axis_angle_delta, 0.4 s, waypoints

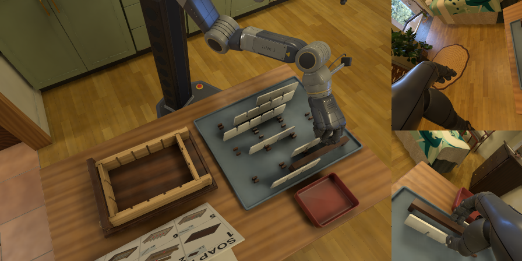R 681 -260 96, 7 -4 -100, 86 -51 8, 27, tips 15 26 124, 24 68 126, 6 68 125, -10 40 66, -22 39 60. L 493 114 266, 0 0 -100, -100 0 0, 96, tips 15 12 123, 21 -106 124, 4 -106 125, -13 -107 122, -28 -104 102. Base. Camera 603 -761 759, -32 40 -86, 83 55 -5

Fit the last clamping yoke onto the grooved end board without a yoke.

right position: 0.0 0.0 -1.3; rotation: -0.35 -0.48 0.80 1.0; gripper: 2.7; thumb: 0.0 0.0 0.0; ring: 0.0 0.0 0.0; little: 0.0 0.0 0.0
left position: 0.0 0.0 0.0; rotation: 0.26 -0.96 -0.03 0.1
base: 0.0 0.0 0.0
